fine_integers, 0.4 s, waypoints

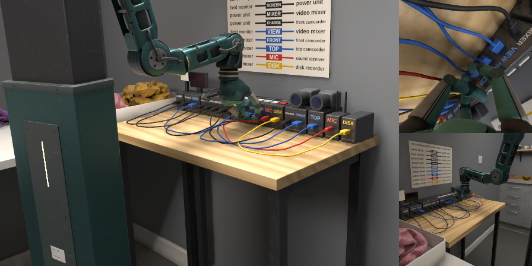R 471 -137 36, 56 -14 -82, 80 -19 57, 24, tips 0 29 105, 13 8 152, -14 8 152. Base. Camera -724 -786 355, 79 55 -26, 56 -83 -5
47103,-13710,3559,20545,16168,5065,2407,0,2931,10520,1349,779,15206,-1395,806,15241,0,0,0

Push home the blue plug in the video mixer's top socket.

47134,-13699,3572,20508,16181,5097,1989,0,2945,10652,1049,579,15206,-1095,606,15241,-19,1,5
